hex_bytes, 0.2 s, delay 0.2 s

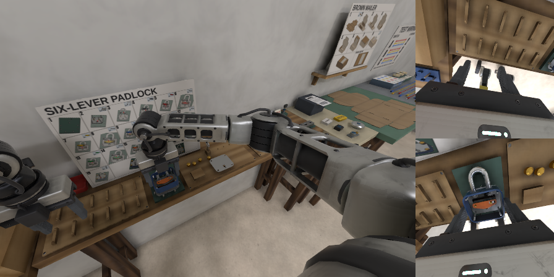R -146 434 320, 0 100 0, 88 0 47, 80. L -345 395 164, 0 100 0, 88 0 48, 61. Base. Camera 487, 0 64 77, 100 0 0

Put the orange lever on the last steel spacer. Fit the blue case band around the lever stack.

7FE80182A80080080054F800800800800800800711800800800
